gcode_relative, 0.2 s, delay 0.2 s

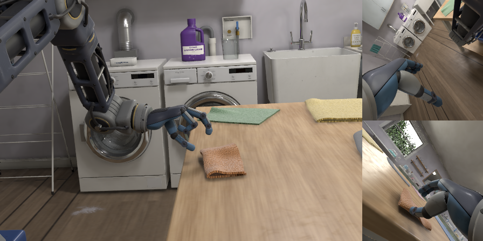R 723 -428 50, -10 -69 -72, -6 -72 69, 39, tips 13 13 104, 20 66 105, 5 65 105, -9 34 55. L 641 -41 215, 0 0 -100, -100 0 0, 81, tips 13 10 103, 18 -89 104, 3 -89 105, -11 -90 102. Camera -290 -481 318, 97 9 -22, 7 -100 -6

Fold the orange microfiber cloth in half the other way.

T1 G91 G1 X-2.0 Y0.2 Z5.7 A3.7 B-2.1 C-5.0 S39.9
